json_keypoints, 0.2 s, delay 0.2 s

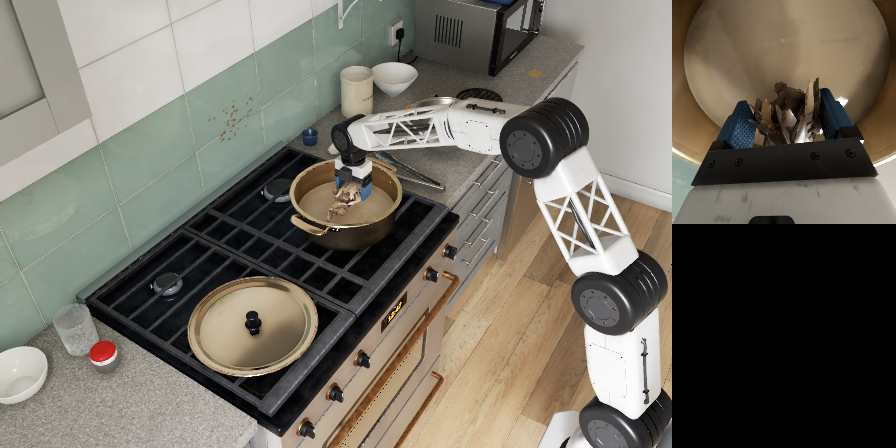R 902 -241 132, 0 0 -100, -100 3 0, 76. Camera 65 1016 1285, 44 -62 -65, -82 -57 -2
{"arm": {"points": [902.1, -241.2, 252.1, 950.0, -242.1, 131.9, 853.7, -239.6, 132.2]}}

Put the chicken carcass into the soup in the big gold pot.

{"arm": {"points": [902.1, -241.6, 217.9, 945.4, -241.8, 97.8, 858.5, -239.5, 98.0]}}
